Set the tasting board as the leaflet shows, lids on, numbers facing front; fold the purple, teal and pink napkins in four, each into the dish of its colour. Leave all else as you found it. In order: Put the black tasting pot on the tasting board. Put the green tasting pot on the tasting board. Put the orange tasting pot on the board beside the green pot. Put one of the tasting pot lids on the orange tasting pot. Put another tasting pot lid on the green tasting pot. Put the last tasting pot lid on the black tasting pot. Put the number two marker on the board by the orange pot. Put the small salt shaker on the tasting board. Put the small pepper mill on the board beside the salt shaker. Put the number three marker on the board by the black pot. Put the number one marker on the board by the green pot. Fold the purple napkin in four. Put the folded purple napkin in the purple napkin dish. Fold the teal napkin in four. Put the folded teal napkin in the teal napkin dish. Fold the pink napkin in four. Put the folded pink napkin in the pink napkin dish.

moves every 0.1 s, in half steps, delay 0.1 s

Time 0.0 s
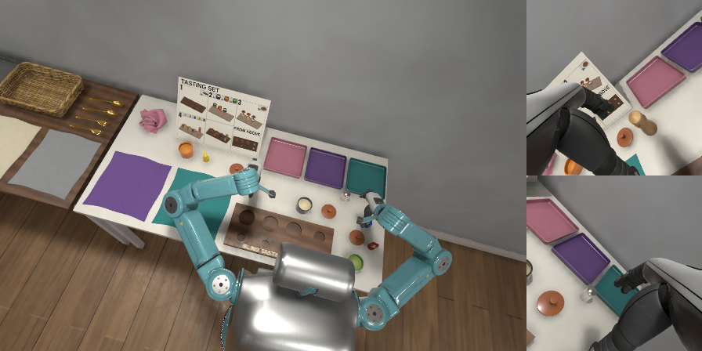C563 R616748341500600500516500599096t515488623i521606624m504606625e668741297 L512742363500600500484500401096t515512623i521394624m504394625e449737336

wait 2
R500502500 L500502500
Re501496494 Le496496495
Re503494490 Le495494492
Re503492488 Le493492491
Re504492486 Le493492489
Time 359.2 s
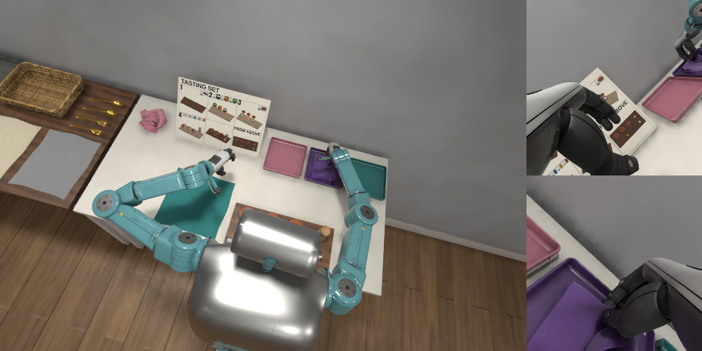C563 R606800429501600506523494597000t517544622i522556626m504551623e609743331 L486755385524594526457534417050t515486625i521421625m504421626e395735329

hold
hold
hold
R500500500
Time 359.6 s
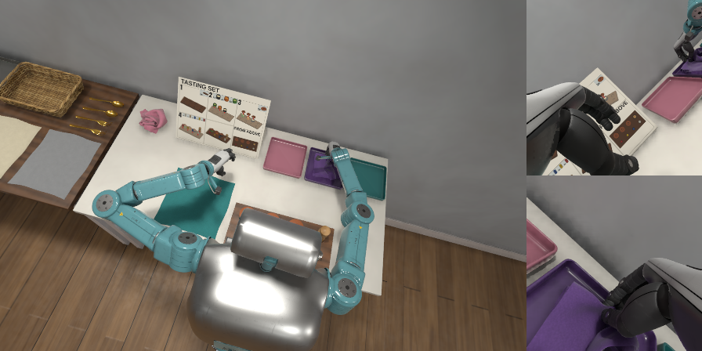C563 R606801431502600507523493597000t517544622i522556626m504551623e607743332 L486755385524594526457534417050t515486625i521421625m504421626e395735329

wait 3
R499498497
R499496497t500511495i498489495m500500499
Rt499496500i499500498m500508501
Rt498485502i500508500m500513502
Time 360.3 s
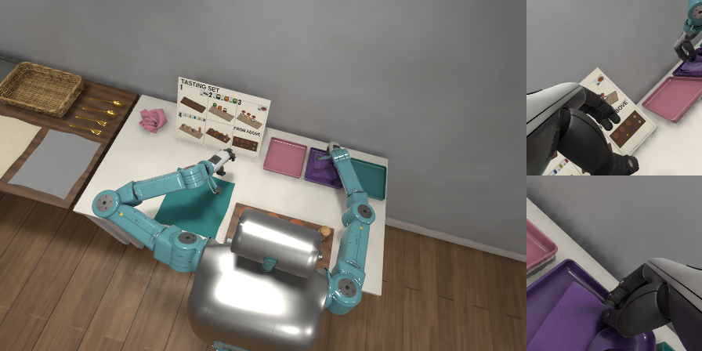C563 R606801430502600507523493597000t517544622i521557625m504552623e608743332 L486755385524594526457534417050t515486625i521421625m504421626e395735329

R498500499t499483502i500509500m500513502
Rt499485502i500509501
Rt500494501i500504500m500503501
R500500500i500501500
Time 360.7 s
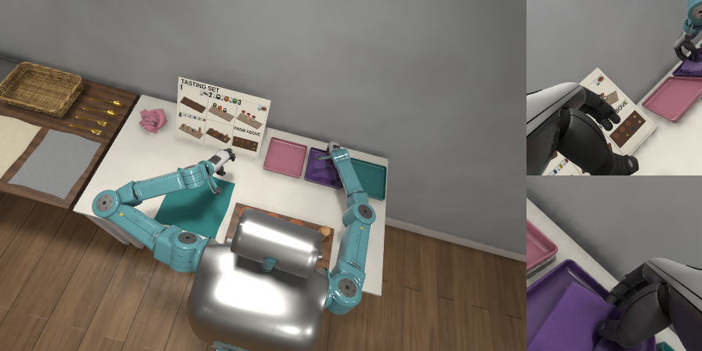C563 R606801430502600507523493597023t515528624i521566625m504566625e608743332 L486755385524594526457534417050t515486625i521421625m504421626e395735329

Rt500501500i500499500
R500496500
R500488500
R500480500
R500474500
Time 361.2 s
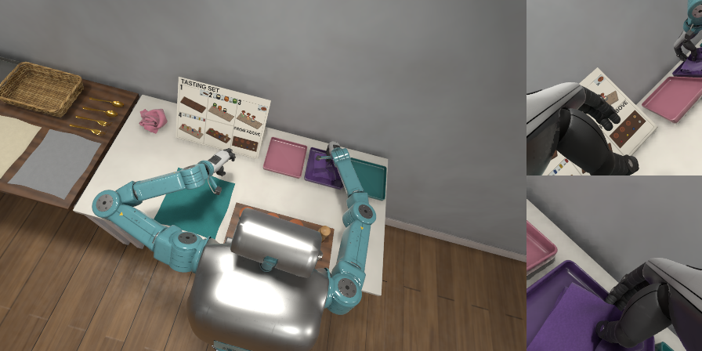C563 R606800430502600507523493597022t515528624i521565625m504566626e608743332 L486755385524594526457534417050t515486625i521421625m504421626e395735329

R502470497
R504468493e521478496
R506470485497500501500
R508468475495500501500
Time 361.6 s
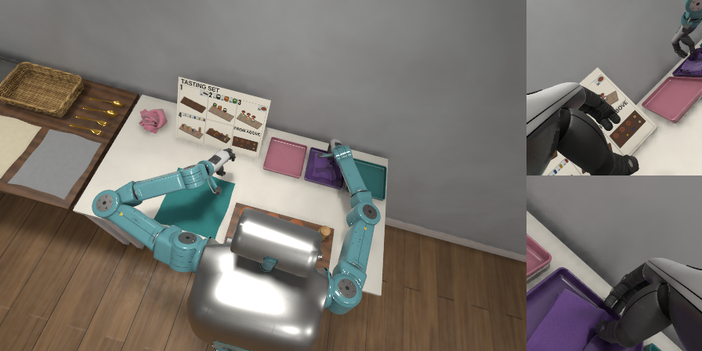C563 R606794430502600507523493597022t515528624i521565625m504566626e611739331 L486755385524594526457534417050t515486625i521421625m504421626e395735329

R511466462495500501500
R515462455495500501500
R515464455495500501500
R514466457494500503500
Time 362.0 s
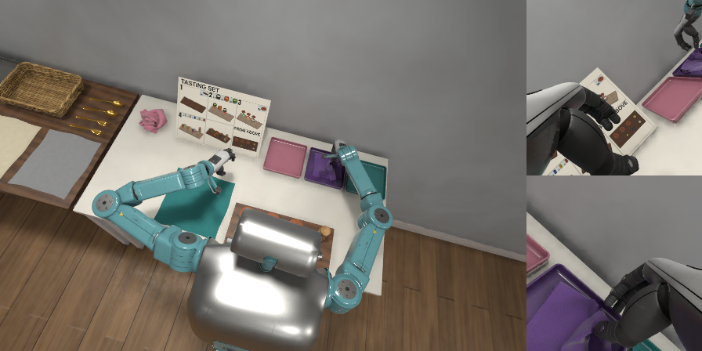C563 R609786422501600504523496597022t515528624i521565625m504566626e621736326 L486755385524594526457534417050t515486625i521421625m504421626e395735329

R511474465495500501500
R508482475
R504490486497500501500
hold
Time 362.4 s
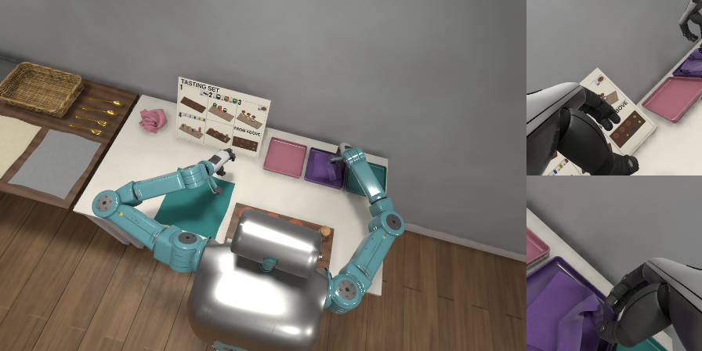C563 R611781415500600501524499597022t515528624i521565625m504566626e628733321 L486755385524594526457534417050t515486625i521421625m504421626e395735329

hold
hold
hold
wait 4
R492506502t500499500i500501500m500501500
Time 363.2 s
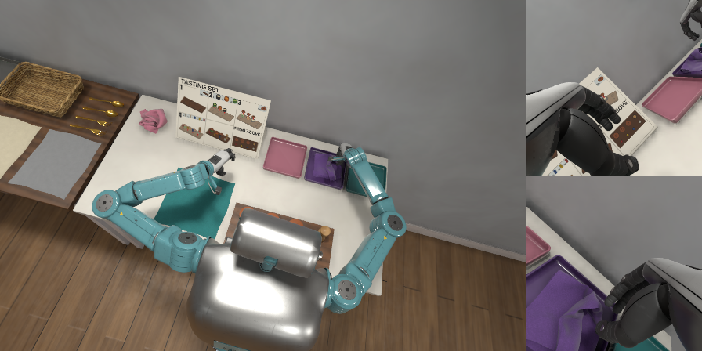C563 R611780414500600500524500597022t515528624i521565625m504566626e628733321 L486755385524594526457534417050t515486625i521421625m504421626e395735329

R483514501t500497500i500503500m500503500
R470524503
R458532505i500503500
R450538505503500499500t500497500i500503500m500503500
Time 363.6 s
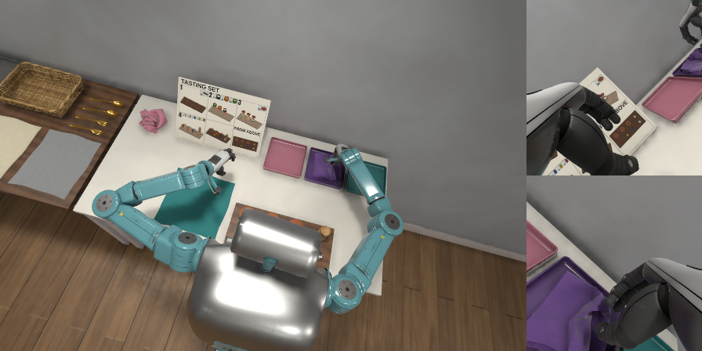C563 R607784415500600500524500597027t515526624i521568625m504568626e627734322 L486755385524594526457534417050t515486625i521421625m504421626e395735329

R450542505
R462538505t500497500i500503500
R476536505e486510508
R487534502i500501500
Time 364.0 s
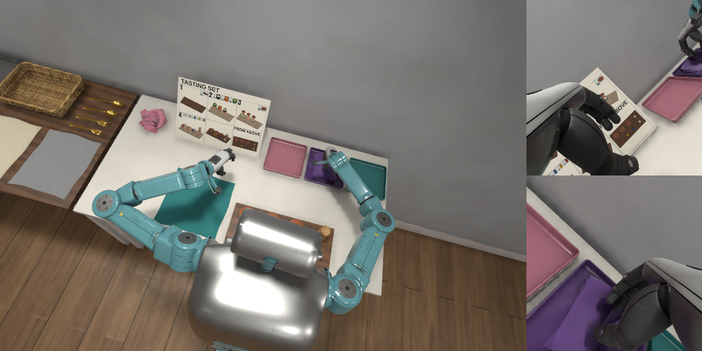C563 R598792416500600501524499597033t515523624i521571625m504571626e622739324 L486755385524594526457534417050t515486625i521421625m504421626e395735329

R495532501
R497534501
R500532500t500498500i500502500m500503499
R510522499
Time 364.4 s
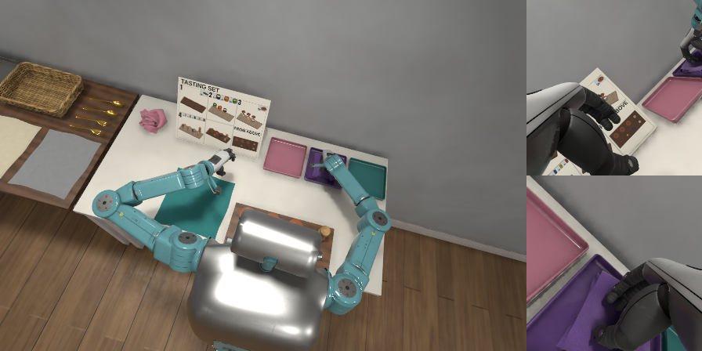C563 R596799416500600501524499597034t515522624i521571625m504571626e620741325 L486755385524594526457534417050t515486625i521421625m504421626e395735329

R521510496t500497500i500502500m500503500
R528502496t501497500i500503500m500503500
R527500497t501497500
R527500497t500496500i500504500m500504500
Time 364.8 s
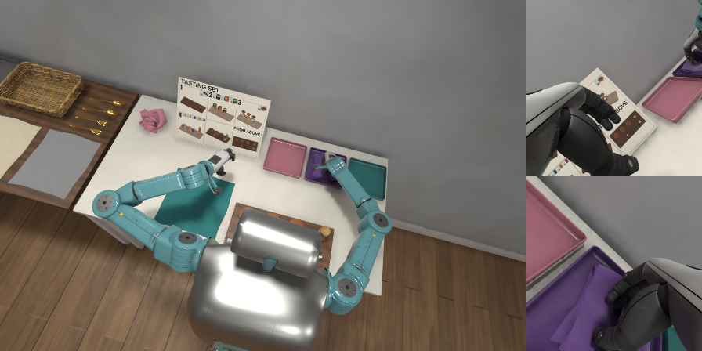C563 R601801416500600502524498597040t515519624i521574625m504575625e621743324 L486755385524594526457534417050t515486625i521421625m504421626e395735329

R525500496
R528500496t500495500i500505500m500505500
R528500496t500498500i500502500m500502500
R527498497t500494500i500506500m500506500
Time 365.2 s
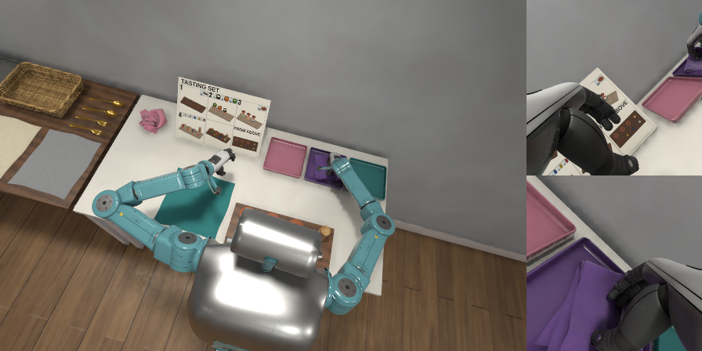C563 R606801415500600501524498597049t515515624i521579625m504579625e624743322 L486755385524594526457534417050t515486625i521421625m504421626e395735329

R525498496t500498500i500502500m500502500
R528500496t500493500i500507500m500507500
R528500496t500498500i500501500m500501500
R527500497t500493500i500506500m500506500
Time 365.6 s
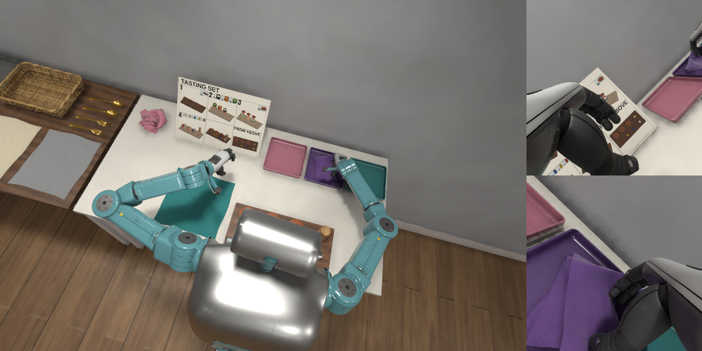C563 R612801414500600502524498597059t515510624i521584625m504584625e626743320 L486755385524594526457534417050t515486625i521421625m504421626e395735329

R525500496t500498500i500501500m500501500
R524500495t500493500i500507500m500507500
R519500495t500493500i500507500m500507500e509492493
R510500499i500506500
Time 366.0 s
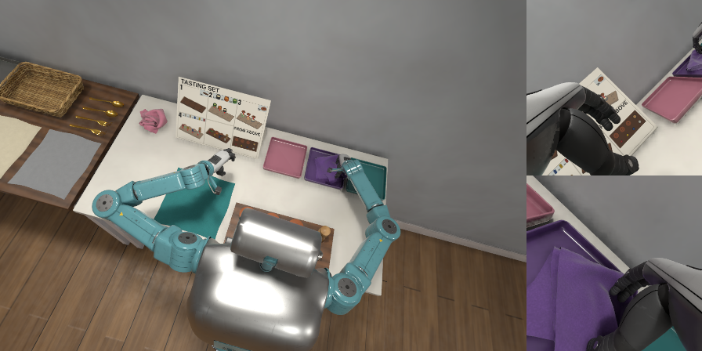C563 R617801413500600502524498597069t515505624i521589626m504589625e628743319 L486755385524594526457534417050t515486625i521421625m504421626e395735329

R504498500
hold
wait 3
R500504500503500499500
R498506499
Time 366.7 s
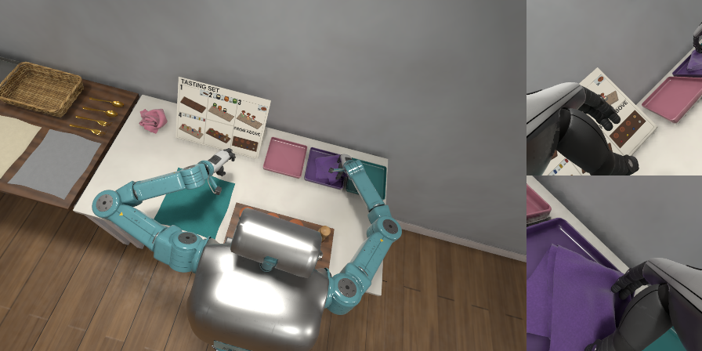C563 R618801413500600502524498597078t515500624i521593626m504593625e628742318 L486755385524594526457534417050t515486625i521421625m504421626e395735329

R496506500503504499500
R494502499503508499500
R488502497500512500500
R488500497500516500500
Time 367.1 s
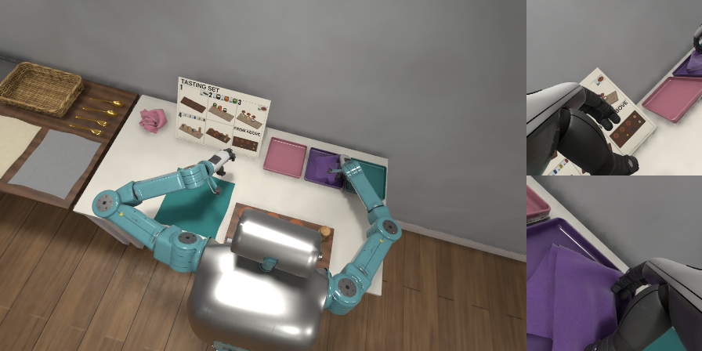C563 R617802413501600504526496596078t515500624i521593626m504593625e629742318 L486755385524594526457534417050t515486625i521421625m504421626e395735329

R485500498500516500500
R485500498500516500500
R485500498500518500500
R485498498500518500500
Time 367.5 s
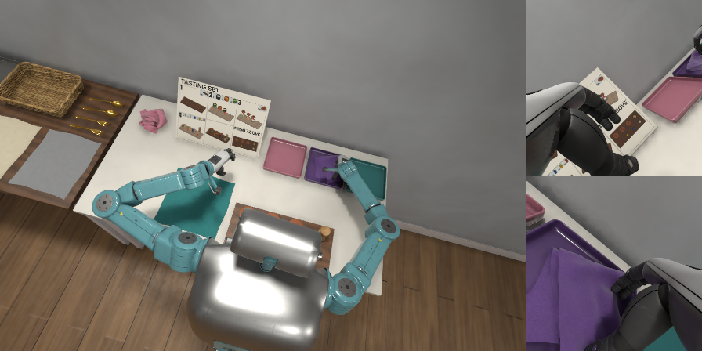C563 R615802413501600504537496593078t515500624i521593626m504593625e627743319 L486755385524594526457534417050t515486625i521421625m504421626e395735329

R485498498500516500500
R486498501500516500500
R488500500500514500500
R491500499500512500500
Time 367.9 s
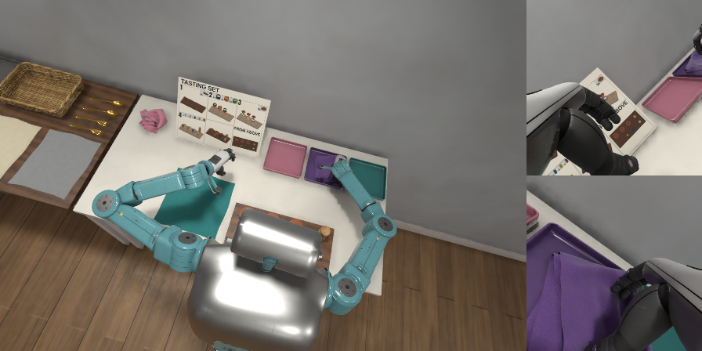C563 R611801412501600504549496587078t515500624i521593626m504593625e625743321 L486755385524594526457534417050t515486625i521421625m504421626e395735329

R491500499
R496500500498504499500
hold
R500500500
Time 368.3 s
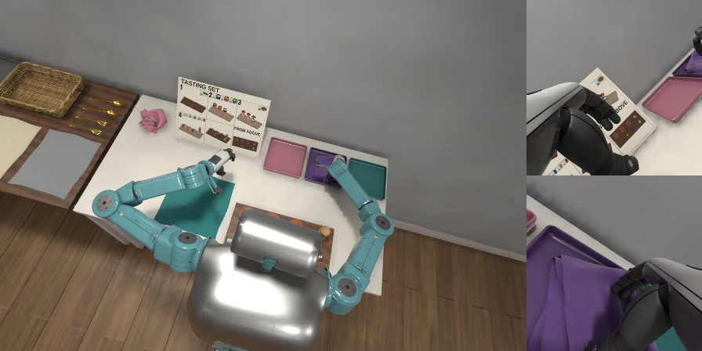C563 R610801412502600503554496584078t515500624i521593626m504593625e623744322 L486755385524594526457534417050t515486625i521421625m504421626e395735329

hold
hold
R499500502500502500500
R496500502500504500500
R494500503500506500500
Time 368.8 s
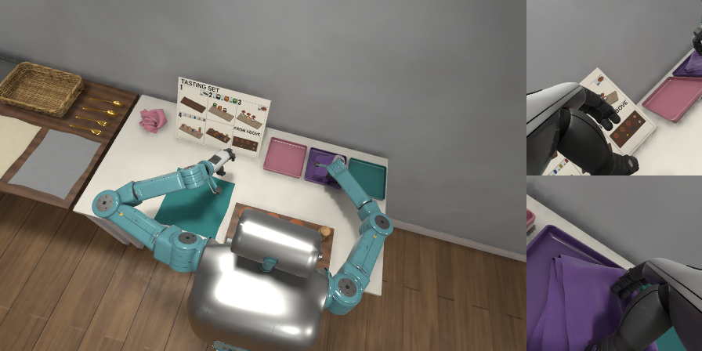C563 R610801412502600503555497584078t515500624i521593626m504593625e623744322 L486755385524594526457534417050t515486625i521421625m504421626e395735329

R489500503499510502500
R485500505499514502500
R484500507499514502500
R483498509499514502500
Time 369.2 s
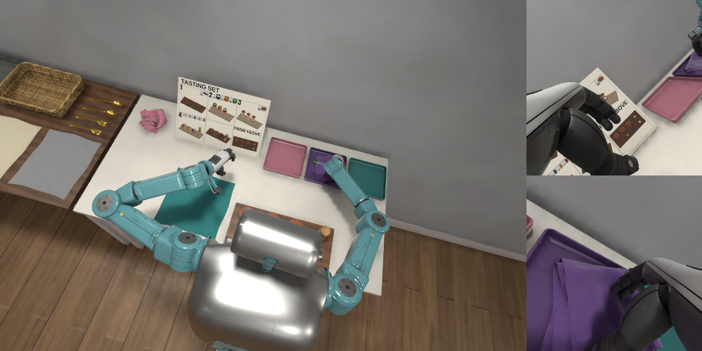C563 R607801413501600502561498579078t515500624i521593626m504593625e620744324 L486755385524594526457534417050t515486625i521421625m504421626e395735329

R484500507497516501500
R486500508497514501500
R488500509499510502500
R491500507499508502500
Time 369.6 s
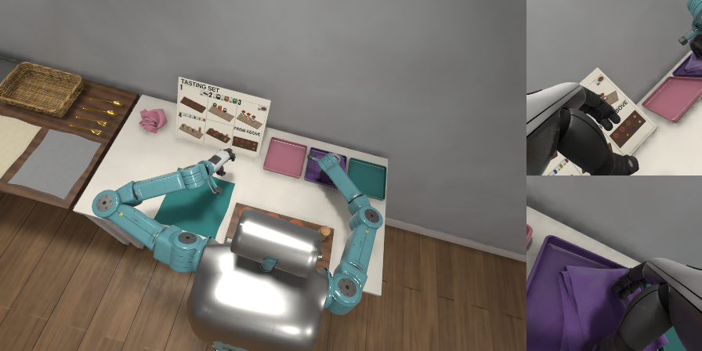C563 R604801415500600501569499572078t515500624i521593626m504593625e614744328 L486755385524594526457534417050t515486625i521421625m504421626e395735329

R494500503
R497500501500502500500
hold
hold
R500492500
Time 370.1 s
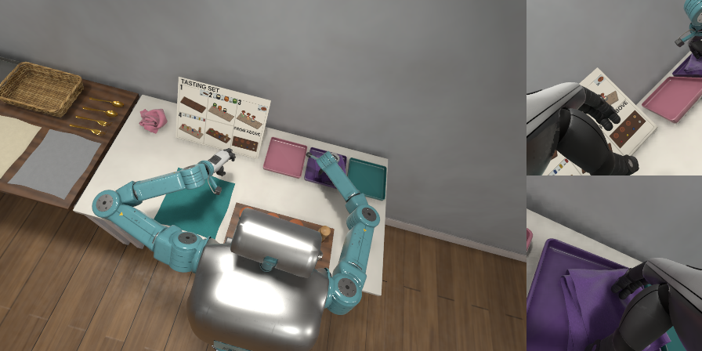C563 R603801415500600500571500570078t515500624i521593626m504593625e612744329 L486755385524594526457534417050t515486625i521421625m504421626e395735329

R503486499500498500500e507486500
R511488497500494500500
R517496494500488500500
R524500491500484500500
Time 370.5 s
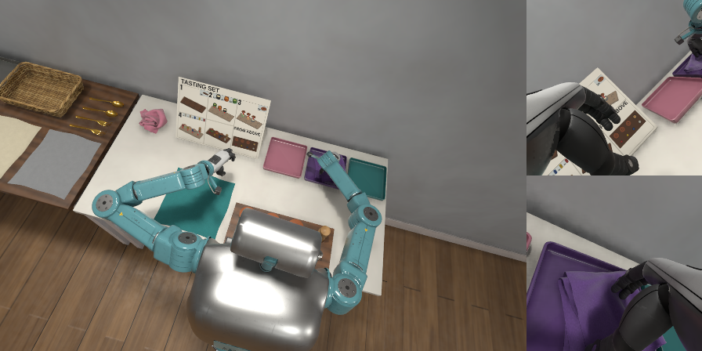C563 R604799415500600500570500572078t515500624i521593626m504593625e614742329 L486755385524594526457534417050t515486625i521421625m504421626e395735329

R527500490501480498500
R526500492501482498500
R521502492500484500500
R515510495500490500500
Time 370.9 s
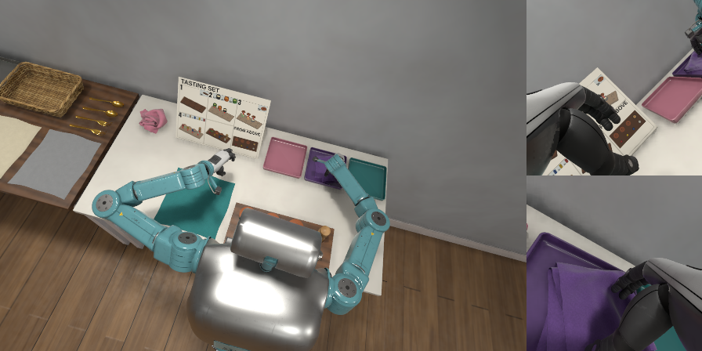C563 R609799413501600501560499580078t515500624i521593626m504593625e620742325 L486755385524594526457534417050t515486625i521421625m504421626e395735329

R508516498
R501514498
R494508499500504500500
R487504499500512500500
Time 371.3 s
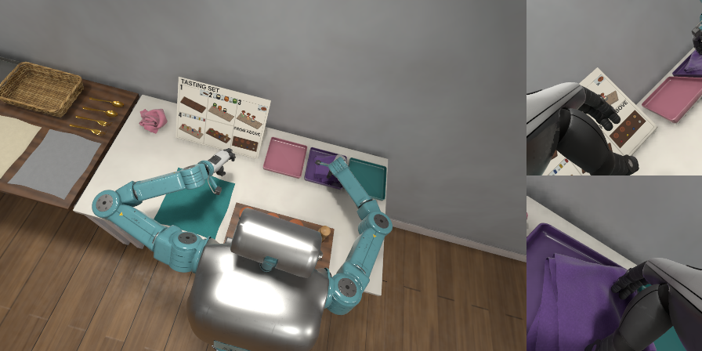C563 R611802413501600501557499582078t515500624i521593626m504593625e622743323 L486755385524594526457534417050t515486625i521421625m504421626e395735329

R484502500500518500500
R482502499500520500500
R479500499500520500500
R479500499500522500500
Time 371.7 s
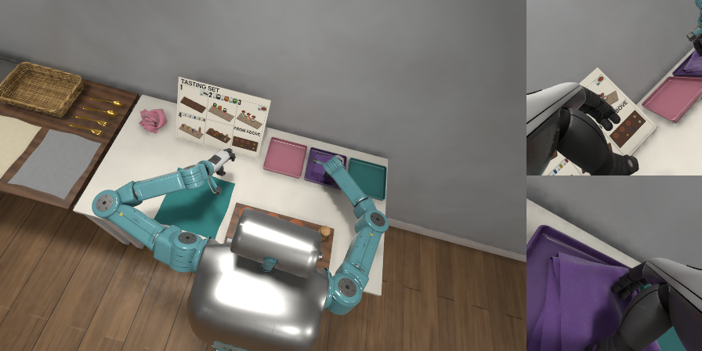C563 R608802412501600501565499576078t515500624i521593626m504593625e619744325 L486755385524594526457534417050t515486625i521421625m504421626e395735329

R478500501500522500500
R480500502500520500500
R486500501500516500500
R488500500500510500500
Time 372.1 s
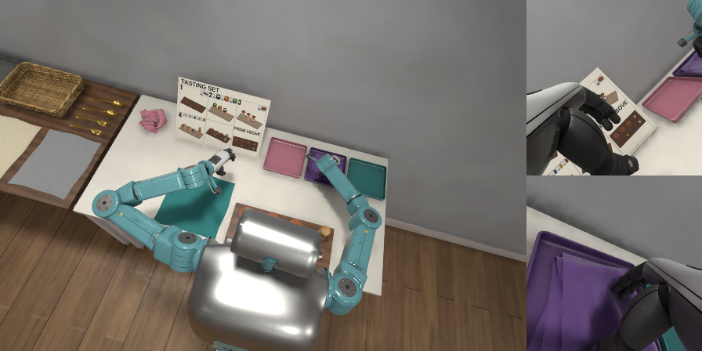C563 R604802412501600501576499565078t515500624i521593626m504593625e613745328 L486755385524594526457534417050t515486625i521421625m504421626e395735329

R493500500500506500500
R497500501500504500500
hold
hold
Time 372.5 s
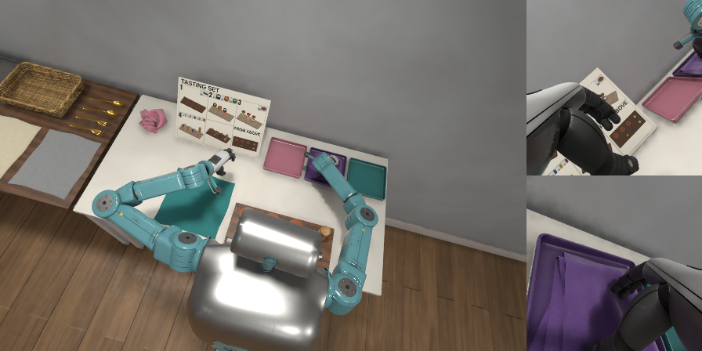C563 R602802413500600501580499560078t515500624i521593626m504593625e611745330 L486755385524594526457534417050t515486625i521421625m504421626e395735329

hold
R498498503
R497496505
R495498509
R496500511
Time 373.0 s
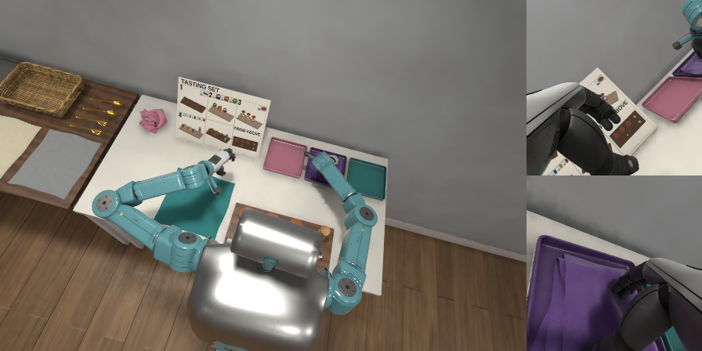C563 R602802413500600501580499560078t515500624i521593626m504593625e610745330 L486755385524594526457534417050t515486625i521421625m504421626e395735329

R495500513
R495498513
R493498512
R494500510
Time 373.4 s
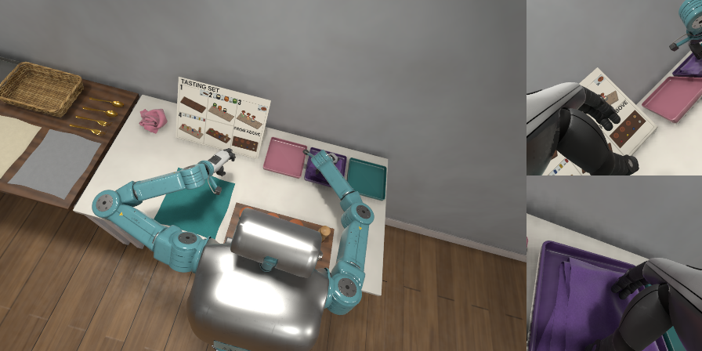C563 R601802416500600501580499560078t515500624i521593626m504593625e607744332 L486755385524594526457534417050t515486625i521421625m504421626e395735329

hold
hold
hold
R502490501
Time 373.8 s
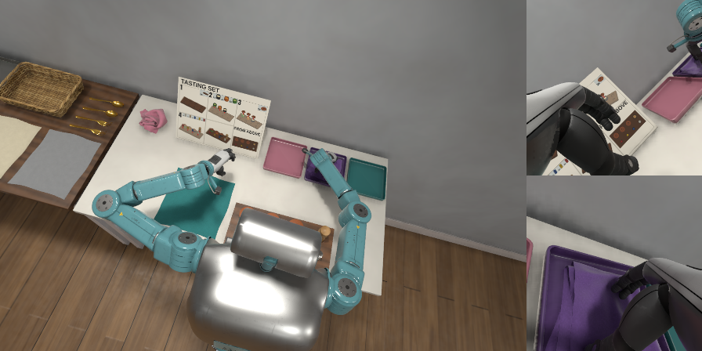C563 R600802417500600501580499560078t515500624i521593626m504593625e605744333 L486755385524594526457534417050t515486625i521421625m504421626e395735329

R502480501
R500468500e508478502
R498460499 L502502501
R498454496500496500500 L509504505502500501500
